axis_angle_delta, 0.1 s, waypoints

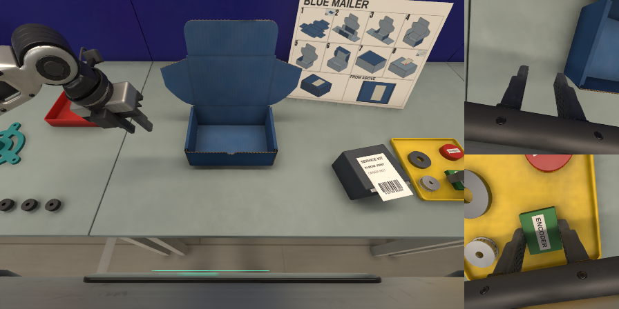R 343 -619 22, 17 0 -99, -2 -100 0, 43. L 416 219 146, 21 -17 -96, -1 -98 17, 35. Base. Head 0 57. Camera 110 0 504, 54 0 -84, 0 -100 0

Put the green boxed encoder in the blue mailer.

right position: 0.1 0.1 0.1; gripper: 3.3
left position: 0.1 0.0 0.0; rotation: 0.72 0.32 0.62 0.4
base: 0.0 0.0 0.0
head: -0.3 -0.1
